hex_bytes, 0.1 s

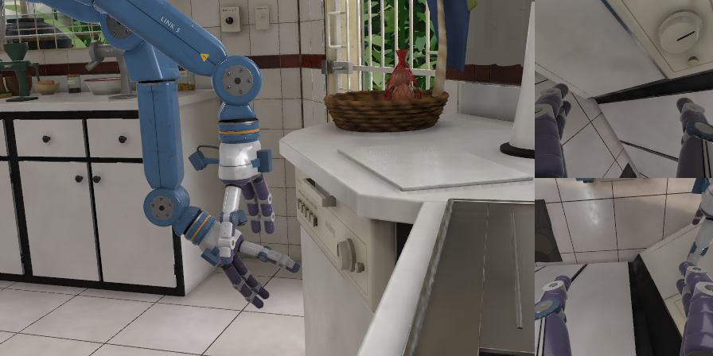R -46 290 947, 1 100 -1, 33 1 94, 126, tips 0 -75 146, 12 74 147, -12 74 147. L -8 422 1105, 78 62 -12, 40 -63 -66, 126, tips 0 75 146, 12 -74 147, -12 -74 147. Camera 1151, -1 21 98, 100 5 0

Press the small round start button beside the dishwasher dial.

done
